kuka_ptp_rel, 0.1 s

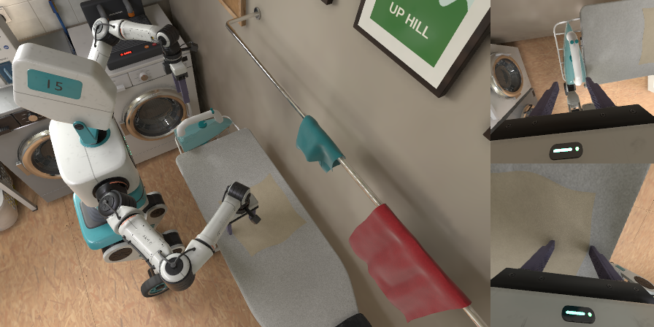R joints 113 75 -113 108 -85 87 -62, 412 -392 892, 1 0 -100, -100 -7 -1, 88. L joints 133 34 -103 91 -52 96 -123, 427 138 1119, 0 -10 -99, 0 -99 10, 69. Torso joints 304. Camera 195 -838 2069, 26 49 -83, 88 -47 0

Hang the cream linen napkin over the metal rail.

R: PTP_REL {A1 0.03, A2 0.06, A3 0.01, A4 0.06, A5 -0.01, A6 0.02, A7 0.01}
R: GRIP(48.4)
L: PTP_REL {A1 0.04, A2 0.02, A3 0.01, A4 0.06, A5 0.01, A6 0.00, A7 0.05}
